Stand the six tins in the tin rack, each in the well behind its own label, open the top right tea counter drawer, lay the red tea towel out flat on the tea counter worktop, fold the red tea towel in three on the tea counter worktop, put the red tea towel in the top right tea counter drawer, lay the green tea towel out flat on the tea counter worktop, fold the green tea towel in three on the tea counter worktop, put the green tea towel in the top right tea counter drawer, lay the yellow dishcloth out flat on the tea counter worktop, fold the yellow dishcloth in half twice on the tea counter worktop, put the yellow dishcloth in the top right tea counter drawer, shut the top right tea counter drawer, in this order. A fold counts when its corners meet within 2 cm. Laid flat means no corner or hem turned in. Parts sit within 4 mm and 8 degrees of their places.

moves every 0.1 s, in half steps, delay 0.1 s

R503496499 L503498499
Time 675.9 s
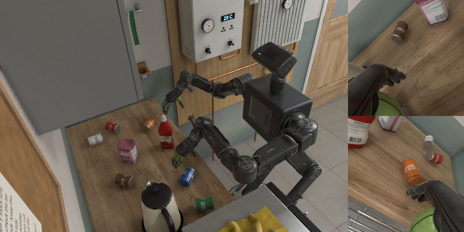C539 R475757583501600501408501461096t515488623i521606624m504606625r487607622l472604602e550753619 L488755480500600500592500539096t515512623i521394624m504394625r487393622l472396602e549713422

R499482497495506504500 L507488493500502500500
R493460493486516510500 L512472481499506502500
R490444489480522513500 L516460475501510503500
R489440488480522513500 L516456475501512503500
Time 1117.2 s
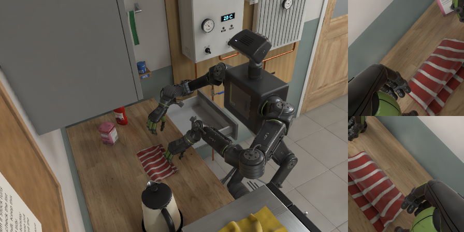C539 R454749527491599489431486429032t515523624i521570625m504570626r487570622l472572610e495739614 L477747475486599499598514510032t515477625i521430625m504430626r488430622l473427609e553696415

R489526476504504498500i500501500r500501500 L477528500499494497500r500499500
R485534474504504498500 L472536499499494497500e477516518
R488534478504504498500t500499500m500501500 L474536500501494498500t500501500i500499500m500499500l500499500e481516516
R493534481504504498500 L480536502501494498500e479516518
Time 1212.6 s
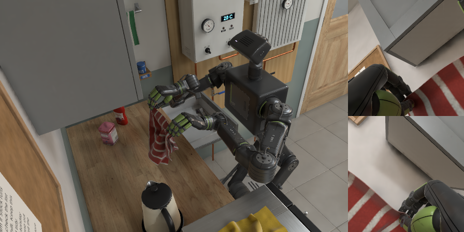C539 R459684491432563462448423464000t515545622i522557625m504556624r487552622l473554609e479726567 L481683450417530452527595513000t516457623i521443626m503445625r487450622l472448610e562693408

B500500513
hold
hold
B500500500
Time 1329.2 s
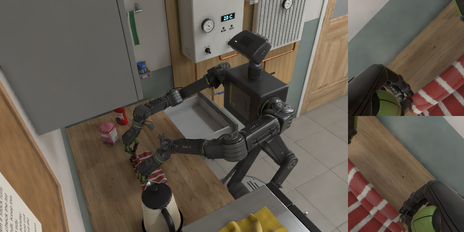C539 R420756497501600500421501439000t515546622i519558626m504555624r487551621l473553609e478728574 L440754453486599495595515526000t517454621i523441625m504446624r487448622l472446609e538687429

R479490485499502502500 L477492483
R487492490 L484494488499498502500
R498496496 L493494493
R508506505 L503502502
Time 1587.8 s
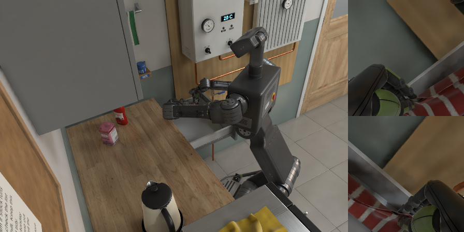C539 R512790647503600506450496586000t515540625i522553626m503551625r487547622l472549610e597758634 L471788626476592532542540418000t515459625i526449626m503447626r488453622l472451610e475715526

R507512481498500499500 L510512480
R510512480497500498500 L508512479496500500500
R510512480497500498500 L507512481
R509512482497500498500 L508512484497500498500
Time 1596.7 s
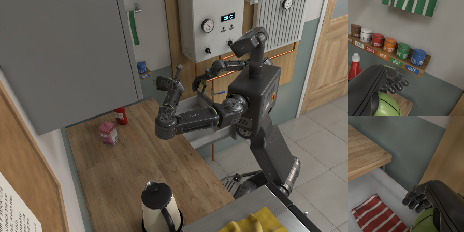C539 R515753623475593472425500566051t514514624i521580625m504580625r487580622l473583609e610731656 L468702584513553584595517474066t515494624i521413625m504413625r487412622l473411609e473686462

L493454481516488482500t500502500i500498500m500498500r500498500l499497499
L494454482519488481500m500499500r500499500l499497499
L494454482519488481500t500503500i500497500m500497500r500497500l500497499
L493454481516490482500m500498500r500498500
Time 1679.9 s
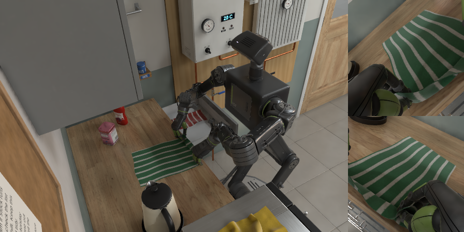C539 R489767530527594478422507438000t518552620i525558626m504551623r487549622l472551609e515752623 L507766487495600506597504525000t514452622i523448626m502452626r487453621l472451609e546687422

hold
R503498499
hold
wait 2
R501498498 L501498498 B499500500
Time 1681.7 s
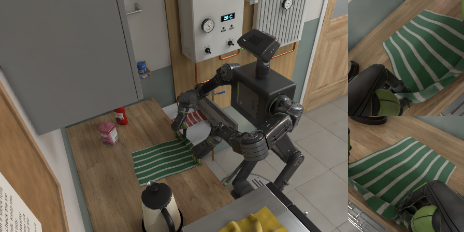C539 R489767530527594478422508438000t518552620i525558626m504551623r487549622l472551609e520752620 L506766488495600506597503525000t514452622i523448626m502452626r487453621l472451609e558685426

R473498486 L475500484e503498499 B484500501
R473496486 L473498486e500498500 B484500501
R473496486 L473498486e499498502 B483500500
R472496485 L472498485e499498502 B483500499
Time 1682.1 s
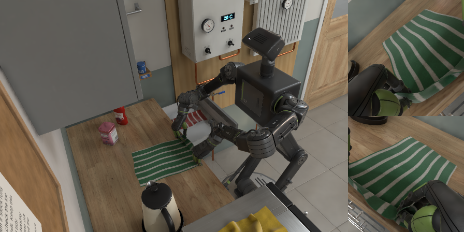C539 R489767529527594478422508438000t518552620i525558626m504551623r487549622l472551609e523752619 L507766487495600506597503525000t514452622i523448626m502452626r487453621l472451609e565684429

R475500487 L476502485e499502502 B484500500
R475496487499500502500 L475496487e496498502 B485500500
R475498487 L475498487 B486500500
R477498488 L477500488 B486500500
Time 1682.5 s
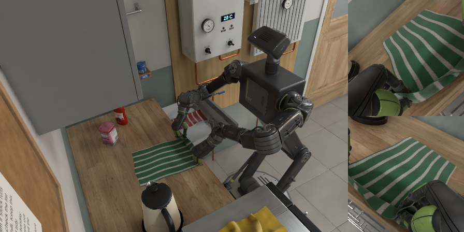C539 R489767530527594477422507438000t518552620i525558626m504551623r487549622l472551609e526752618 L507766488495600506597504525000t514452622i523448626m502452626r487453621l472451609e570684433

R481498488 L481500488 B487500500
R483496489 L483496489 B488500500
R486498492 L485496490 B490500500
R486498492 L486500492 B492500500
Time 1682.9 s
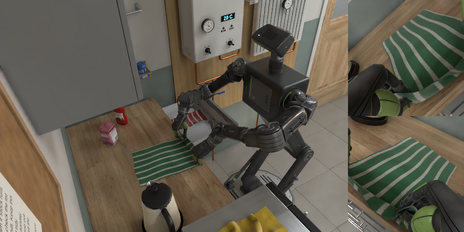C539 R489767530527594478422507438000t518552620i525558626m504551623r487549622l472551609e529752617 L507766487495600506597504525000t514452622i523448626m502452626r487453621l472451609e575685435

R488498493 L488500493 B493500500
R492498495 L492498495 B494500500
R497496498 L497498498 B496500500
R498496499
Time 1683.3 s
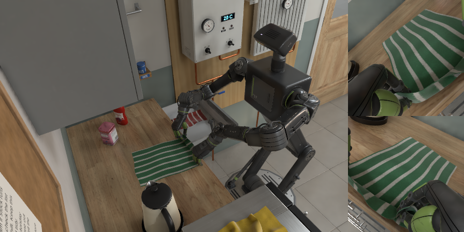C539 R489768530527594477422507438000t518552620i525558626m504551623r487549622l472551609e530751616 L507766487495600506597503525000t514452622i523448626m502452626r487453621l472451609e577685437

L501498498
hold
hold
R504498500
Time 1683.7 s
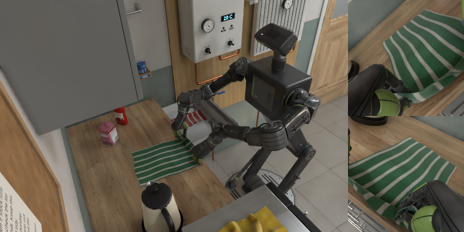C539 R489767529526594477422507438000t518552620i525558626m504551623r487549622l472551609e530751616 L507766487495600506597504525000t514452622i523448626m502452626r487453621l472451609e577685437

hold
hold
hold
R505498503 L506498501i496523489
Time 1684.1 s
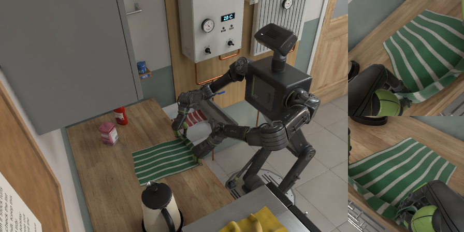C539 R489768530526594477422507438000t518552620i525558626m504551623r487549622l472551609e530751616 L507766487495600506597504525000t514452622i523448626m502452626r487453621l472451609e577685437

R508496505t501513493i495483493m500498498r500503500l500502500 L511500502t505479489i497518492m503507495r500498501l500498500
R512496507t499494501i497495497m500506501r500508500l499509500 L514500504t503500498i498502498m501495499r500491501l499489501
R512496507t498484504i497501499m500509502r500511500l500511500 L515500502t502508502i500499499m501493500r500492500l500492500
R512496507t498472505i498511499m500516502r501513500l500514500 L514500504t503523503i501487499m500485500r500481501l500486500
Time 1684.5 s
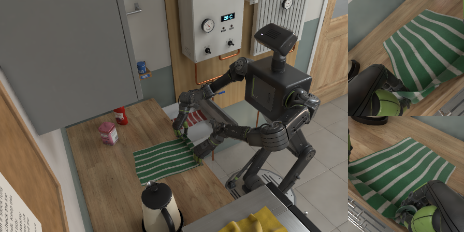C539 R491767531526594477422507438000t516548620i523559626m504555624r487556622l472559609e531751618 L509766488495600506597504525000t513453622i521444626m503446626r487446622l472443610e577685436

R510496506t499477505i498505499m500511502r500507500l500506500 L512500503t503517503i500495499m501492499r500495500l501496500
R510496506t500480501i499513499m500514500r500510500l499513500 L512500503t501520500i500485499m501485499r501491499l500490500
R510496506t500495500i500504500m500504500r500506500l500506500 L512500503t500504500i500496500m501496500r500498499l501495500
R512496507t500491500i500511501m500511500r500511500l500513500 L512500503t499512500i500487500m500487500r500486500l500486500
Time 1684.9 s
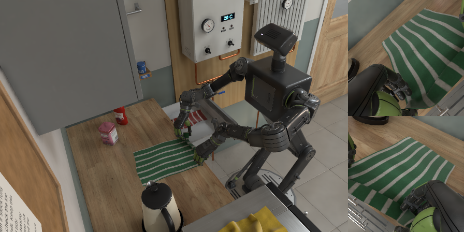C539 R492767532526594477422507438035t515521624i521571625m504571625r487568622l472572610e532751620 L511766489495600506597504525029t515476624i521432625m504432625r488435621l472433610e578686435

R512496507t500497500i500505501m500504500l501505500 L513500501t500503500i500496500m500496500r500492500l500492500
R510496506t500490500i500511500m500511500r500513500l501510500 L513498501t500513500i500487500m500487500r500487500l501487499
R510496506 L512498503r500490500
Rl500505499 Lr500492500
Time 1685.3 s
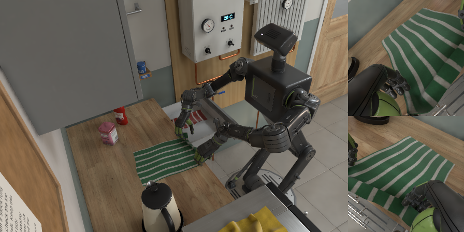C539 R494766534526594477422507438054t515513625i521581626m504581625r487582622l473584610e532751622 L513767489495600506597504525052t515487625i521420626m504420625r487420622l473418609e579686435

R504496500 L504498500l500496500
R503486499l500501500 L503486499
R503472499 L503472499
R502452501 L503452499e509464501
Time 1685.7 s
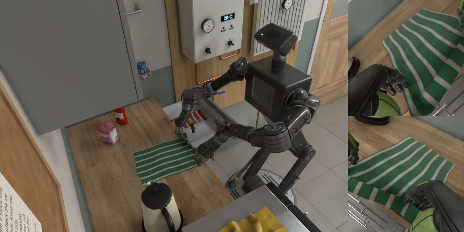C539 R495764534526594477422507438057t515511625i521583625m504583625r487584622l473586609e531750621 L514764489495600506597504526057t515490625i521417626m504417625r487417622l473414609e579684434

R503434499 L502434501e514450500
R503416499 L502416501e518444502
R504412500 L502412501e521446501
R503440499 L503442499e516464501
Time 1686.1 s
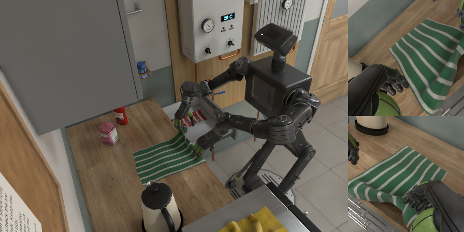C539 R495748534526594477422507438058t515511625i521583625m504583625r487584622l473585609e524745618 L514748489494600506597504525057t515490625i521417626m504417625r487417622l473414609e583673435

R503478499 L503480499
hold
hold
L503498499
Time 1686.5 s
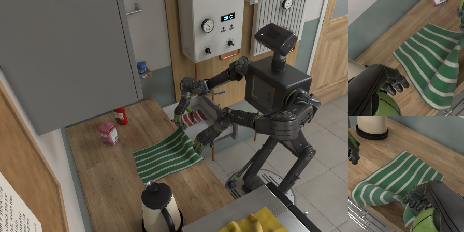C539 R495745534526594477422507438058t515511625i521583625m504583625r487584622l473585609e523744617 L514746489495600506597504525057t515490625i521417626m504417625r487417622l473414609e584671435

hold
hold
hold
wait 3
R503504502503500502500t500498500i500501500m500501500r500502500l500502500 L475498499499506502500t500497500i500501500m500501500r500501500l500502500
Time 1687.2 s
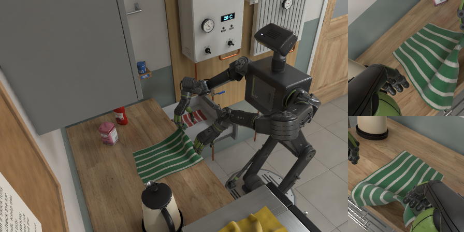C539 R495745534526594477422507438058t515511625i521583625m504583625r487584622l473585609e523744617 L514746489495600506597504525057t515490625i521417626m504417625r487417622l473414609e584671435

R506510506504500505500t500497500i500503500m500503500r500503500l500503500 L447500498498512503500t500491500i500504500m500502500r500503500l500503500
R505514508506500506500t500497500 L436502500496516502500t500494500i500503500
R505514508506502506500t500497500i500504500m500503500r500503500l500502499 L440502502495516504500t501485498i500508499m500505499r500503500l500502500
R507514507508502505500 L441504503497516505500t500502500i500501500m500502500e472508522
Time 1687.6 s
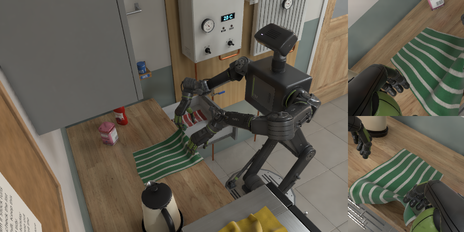C539 R495748535523595481422507438063t515508625i521586625m504586625r487586622l473589609e524744619 L503746489494600504598505516048t515483625i521421625m504419625r487419622l473417609e579674438

R510514506507502504500t500496500i500504500m500504500r500504500l500504499 L444506503497516505500t499503500i500501500m500500501r500503500l500503500
R508514505506502506500m500503500l500501500 L447508505497516505500m500501500r500502500
R508516505506500506500t500495500i500504500m500504500r500504500l500502500 L451510507497514505500t500501500m500501500r500503500l500503500
R510516504507500504500t500497500l500502499 L453510508495514504500t500494499i500503499m500502499
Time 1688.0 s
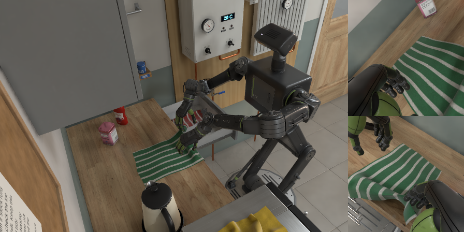C539 R496752537519597485420507440071t515504625i521590625m504590625r487590622l473591608e525745620 L490748490492600503600508505046t515483624i521423625m504422625r487422622l473420609e573677443

R508514505505502503500t500496500i500504500m500504500r500504500l500504498 L454510509496516502500t500499500i500502500m500503500
R510516506505502503500 L456514510497514501500t501493499i500504500
R511518505505502503500t500496500i500504500m500504500r500504500l499506497 L458516511498512499500t500502500i500500501
R511518505505502503500 L461522513499512497500
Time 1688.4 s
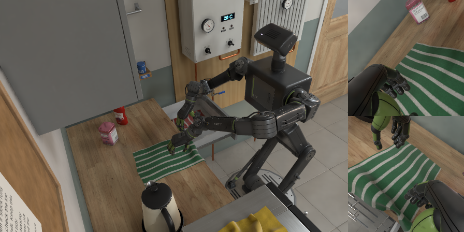C539 R497756538517598489420507441080t515500625i521594626m504594625r487595622l474592608e527746622 L480751492492600501599508494038t515478624i521426625m504425625r487424622l473422609e567681449

R511516505504502505500t500496500i500504500m500504500r500504500l499507497 L461528513499510494500
R513518506506502506500 L463536514499510494500e465538544
R511518505507502504500t500496500i500504500m500504500r500504500l499506497 L465542518499510494500
R512518503505502503500 L467546519499510494500
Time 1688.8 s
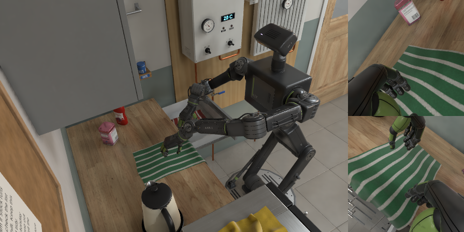C539 R499760540513599492419507442089t515495625i521599626m504598625r487599622l473597606e529747623 L471759496496600500599504485042t515481624i521425626m504425625r487424622l473422609e560689458

R515518502505502503500 L471544517499508494500
R511510502 L485528509499506497500
L498508503500502500500
L503496499
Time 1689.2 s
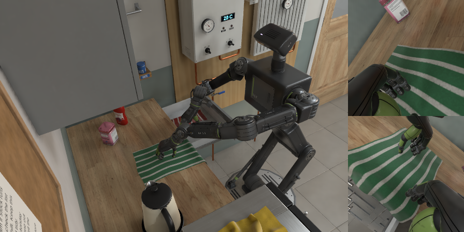C539 R501763541512599495418507443094t515493624i521602625m504601625r487601622l473597606e530748623 L465767499500600500598500480042t515482624i521425626m504425625r487424622l473422609e557697464

hold
hold
hold
hold
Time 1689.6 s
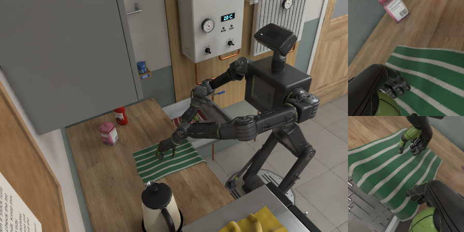C539 R501763541512599495418507443094t515493625i521602625m504601625r487601622l473597606e530748623 L465767499500600500598500480042t515482624i521425626m504425625r487424622l473422609e557697464

R500498500
hold
R503498499
hold
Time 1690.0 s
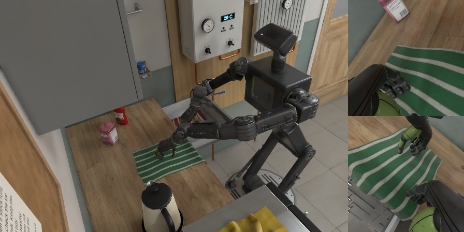C539 R501763541512599495418507443094t515493625i521602625m504601625r487601622l473597606e530748624 L465767499500600500598500480042t515482624i521425626m504425625r487424622l473422609e557697464

hold
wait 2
L503500499
L503504499
L504506500
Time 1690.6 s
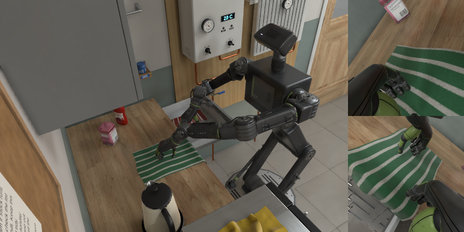C539 R501763541512599495418507443094t515493624i521602625m504601625r487601622l473598606e530748624 L465767499500600500598500480042t515482624i521425626m504425625r487424622l473422609e557698464

L504506500
L506504499
L504504498
L503504499
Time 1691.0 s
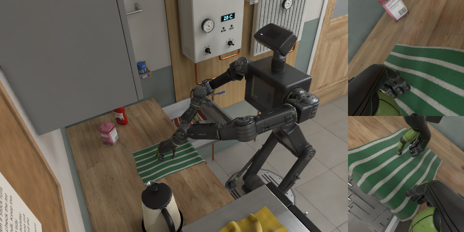C539 R501763541512599495418507443094t515493624i521602625m504601625r487601622l473598606e530748624 L465768499500600500598500480042t515482624i521425626m504425625r487424622l473422609e557699464

L503504499
L503504499
L503504499
L504506500
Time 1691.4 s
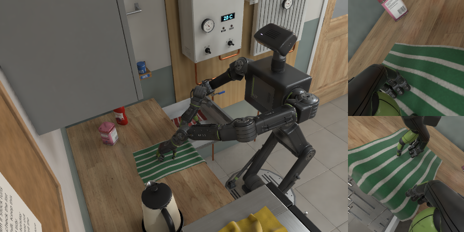C539 R501763541512599495418507443094t515493624i521602625m504601625r487601622l473598606e530748624 L465770499500600500598500480041t515482624i521425626m504425625r487424622l473422609e556700465

L504498498
hold
L503498499
hold
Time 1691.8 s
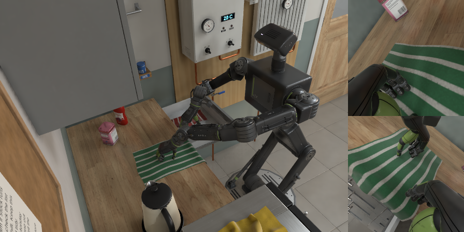C539 R501763541512599495418507443094t515493624i521602625m504601625r487601622l473598606e530748624 L465770499500600500598500480041t515482624i521425626m504425625r487424622l473422609e556700465

hold
Li500499499
R493496496t500504500i500495500m500495500r500496500l499499501 L506490499
R469490485500498504500 L506474499
R451484476499496509500t500509500i500491500m500495500r500491500l500496502 L502464497499498502500t500499500r500506500l500506500
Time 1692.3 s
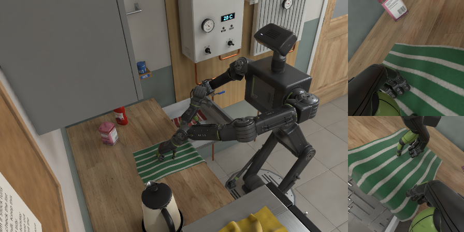C539 R499763540512599495418507443088t515495625i521598626m504598625r487599622l472598606e529747622 L465769499500600500598500480042t515482624i521425625m504425625r487424622l473422609e557698464

R443484474501496510500t500503500i500496500m500495500r500496500l500497501 L501474494501496506500t501488499i500506500m500503500
R443486474501496510500t500510500i500491500m500490500r500490500l500491503 L499488490501492510500t500496501i500504501m500505500r500504500
R443488474499494509500t500506500i500498500m500498500r500495500l500496502 L497494482501490513500t500498501i500503501
R443490474499494509500t500500499m500498500r500499499l500498500 L493496477501492513500t500499500i500504500m500505500r500503500l500503500
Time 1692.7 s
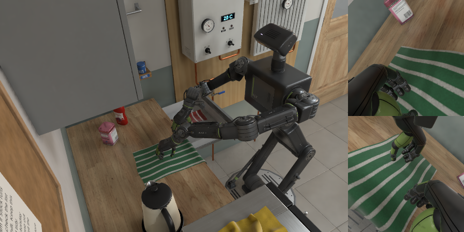C539 R486760535505600496420502440070t515504625i521589626m504589625r487589622l473588610e524745616 L464764497495600500599505484032t515475624i521428625m504429625r487429622l473427609e558695461

R443494474499496509500t500508500i500497500m500495500r500496499l500499499 L490496470501492513500t500493498m500502499
R443496474499496509500t500510500i500490500m500488500r500489500l499492499 L488496467501490513500t500498500m500502500
R441496473497496508500t500511500i500490500m500488500r500488500l499494499 L487498461501490513500t500496500i500503500m500501500r500503500l500503500e500502496
R439498474497496508500t500510500i500490500m500488500r500488500l499495498 L486498463500490514500t501488497i500507498m500504499r500504500l500504500
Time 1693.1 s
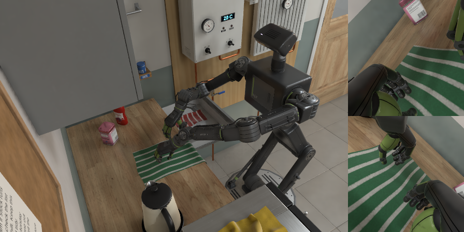C539 R473760529500600495422497437054t515513625i521583626m504581626r487581622l473580611e520743609 L461764491485599501599515491025t515472624i521432625m504432625r488432622l473430609e559695459

R439500474497496508500t500508500i500490500m500495500r500495500 L485496464500490514500t500497500i500504500m500504500r500505500l500505500
R440502475497496508500t500510500i500488500m500494500r500495500l500490500 L488498467501492513500t499499501i500503501m500504501r500505500l500505500
R441504473496496507500t500503500i500493500m500494500r500495500l500494500 L489498469501492513500m500503501r500504500l500504500
R441504473496496507500t500510500i500493500m500489500r500489500l500489500 L491498473500490514500t500499501i500504500m500505500r500504500l500504500
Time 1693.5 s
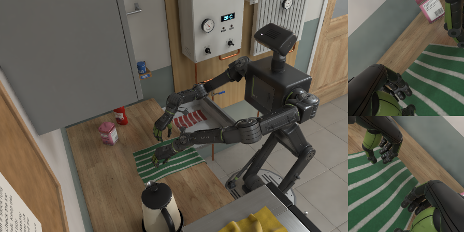C539 R458761524496600493425492435032t515524625i521569626m504572626r487572622l472573609e517740602 L457764483476597500597524498016t515468624i521437625m504436625r488438622l472436609e560697457

R441506473497496508500t500505500i500493500m500494500r500495500l500495500 L492502479499492513500t500496500i500505500m500505500
R446508473499496506500t500511500i500493500m500494500r500490500l500490500 L493506481498494515500t501491497i500506498m500503499r500503500l500503500
R448510474499496506500t500505500i500493500m500494500r500495500l500495500 L494508482499494516500t500498500i500503500m500502500
R451516476496496507500t500506500i500493500m500494500r500495500l500495500 L496510483499494516500t500498501i500504500m500505500r500505500l500505500
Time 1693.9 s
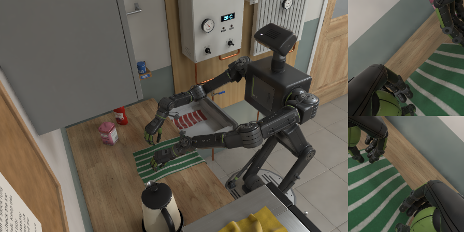C539 R445763518492599492427489433015t515533625i521561626m504563626r487562622l472563609e514736593 L453765478466594498594534503004t515462623i521444625m504441625r488442622l472440609e561703455

R457528478495496508500t500506499i500493499m500494499r500495500l500495500 L495512485499494516500r500505500l500505500
R468532483493496507500t500506499i500492499m500494499r500495500l500495500 L496512488500496512500t500496500i500505500m500505500r500505500l500505500
R485518490t500505500m500494500r500494500l500495500 L500506493500498507500t500495500i500504500m500505500
Rt500504500m500495500r500495500l500495500 L503498499t501490497i500505498m500503499
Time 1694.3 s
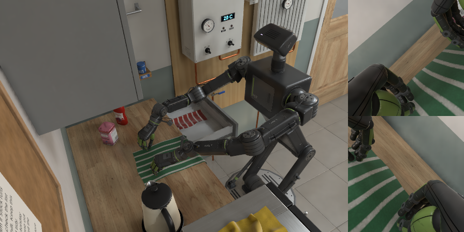C539 R436769513488599488430483431000t515539624i521552626m504554625r487555622l472557609e513735587 L451768475457590497590543507000t515460624i521447626m504447625r487448622l472446609e563710454

Rt500502500m501500500 Lt502478491i499511495m500506497
R503498502t501512496i499493498m501497499 Lt504468484i498517492m500508496
Rt503523489i498486494m501494497 Lt505468483i498519492m501508496
Rt505533482i498480490m500491495 Li497519491
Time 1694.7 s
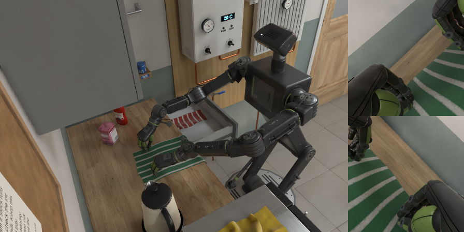C539 R436769514488598488430483431000t515543624i521551626m504551625r487551622l472553609e513736588 L452767475456590497590544507000t514452622i522448626m503450624r487449622l472447609e563710454

Ri498480490m500492495 Lt505473484i497520491m501508496
R503498499t506529484 L503500499
Rt506528484m501492496
R504500500 L504500500t505476486i497519491m501507496
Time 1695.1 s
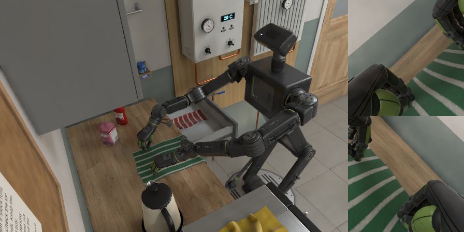C539 R436769514488598488430483431000t514547622i522551626m503550624r487551622l472553609e513736588 L451768475456590497590544507000t514451622i522447626m504450625r487449622l472447609e563710454

L504500500t505477488i497518492
R503500499 Lt504477487
R497500493i497481491 L499500494t504476487
R492500490499500502500t506526485 L494500491t504478488i495514493
